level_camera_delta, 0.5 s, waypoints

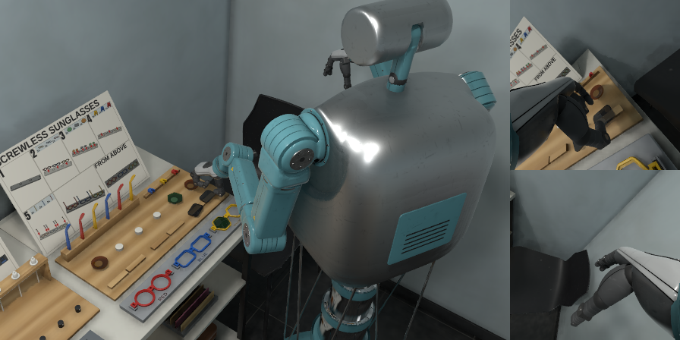R 313 955 1547, 0 100 0, -45 0 89, 96, tips 15 -12 123, 21 106 124, 4 106 125. L -62 1222 1319, 0 100 0, 86 0 -51, 25, tips 17 -19 106, 16 -74 107, 6 -43 74. Base. Camera 1264, 4 65 76, 100 -7 0

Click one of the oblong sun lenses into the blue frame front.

L499527500500500500501t500500500i500501499m500499500 B500500500
